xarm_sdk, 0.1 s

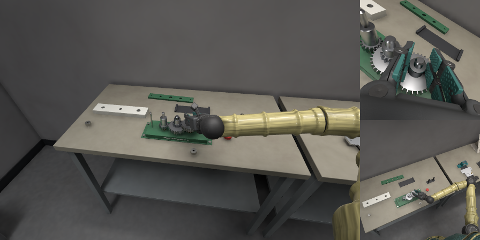R 749 -236 113, 86 6 -50, 6 -100 -1, 32. Base. Head -14 40. Camera 133 -22 651, 74 -19 -65, -25 -97 0
arm.set_servo_cartesian([749.3, -235.8, 113.4, -179.1, -60.1, 2.7])
arm.set_gripper_position(246)
base.move(0.0, 0.0, 0.0)
head.move(-14.5, 40.3)

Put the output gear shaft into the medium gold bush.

arm.set_servo_cartesian([749.7, -235.4, 111.0, -178.9, -60.1, 2.6])
arm.set_gripper_position(361)
head.move(-14.4, 40.3)
